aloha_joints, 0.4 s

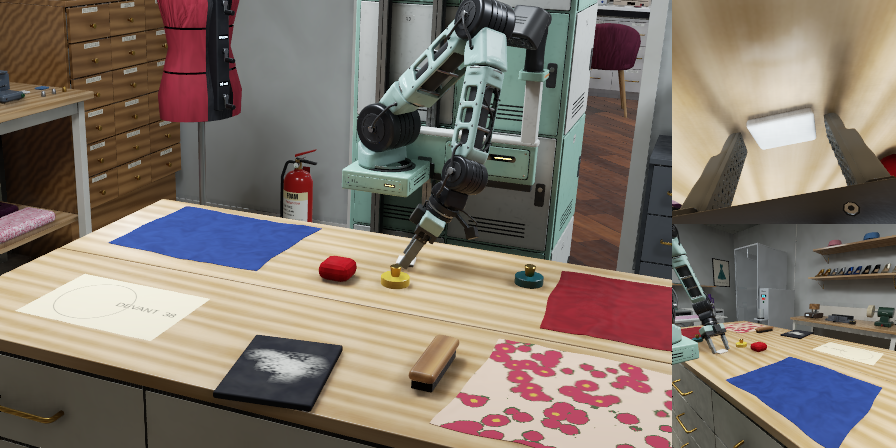R joints -70 39 -29 131 -13 32 135, 503 35 16, 9 -49 -87, 98 19 0, 66. Torso joints 698. Camera 2324 608 724, -88 -36 -32, -39 92 3
[-1.225, 0.684, -0.509, 2.278, -0.227, 0.556, 2.358, 0.60, 0.698]

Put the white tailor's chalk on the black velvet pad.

[-1.227, 0.681, -0.512, 2.282, -0.229, 0.552, 2.359, 0.56, 0.698]
